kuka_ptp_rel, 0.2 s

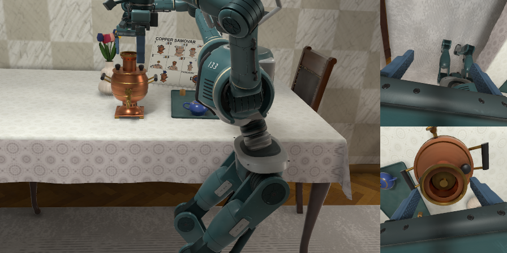R joints -15 130 2 77 -49 85 -94, 415 -528 1083, 0 0 -100, 100 -8 0, 98. L joints -13 143 46 95 145 -101 40, 352 223 1230, 0 0 -100, 0 -100 0, 110. Torso joints 342. Base. Camera 334 1353 1466, -11 -92 -37, -99 9 5

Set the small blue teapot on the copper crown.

R: PTP_REL {A1 4.89, A2 -0.04, A3 -2.25, A4 1.24, A5 0.21, A6 2.25, A7 2.74}
R: GRIP(108.7)
L: PTP_REL {A1 -0.01, A2 0.12, A3 0.05, A4 -0.03, A5 0.06, A6 0.00, A7 0.06}
